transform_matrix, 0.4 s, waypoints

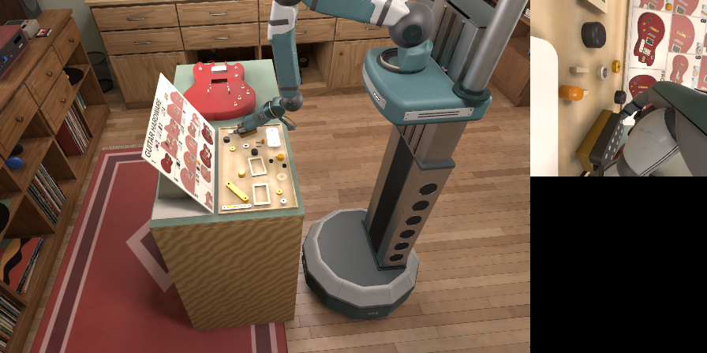R 518 -164 895, 30 -63 -71, 90 43 0, 54, tips 15 -1 125, 15 94 126, 6 43 74. Base. Camera 518 905 1728, -4 -69 -72, -100 8 -2
matrix: -0.307 0.902 0.304 0.518 0.644 0.432 -0.631 -0.164 -0.701 0.002 -0.713 0.895; gripper: 0.054; thumb: 0.015 -0.001 0.125; index: 0.015 0.094 0.126; middle: 0.006 0.043 0.074
base: 0.000 0.000 0.000

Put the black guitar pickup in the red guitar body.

matrix: -0.307 0.902 0.304 0.518 0.644 0.432 -0.631 -0.164 -0.701 0.002 -0.714 0.895; gripper: 0.047; thumb: 0.015 0.002 0.125; index: 0.015 0.085 0.126; middle: 0.006 0.043 0.075
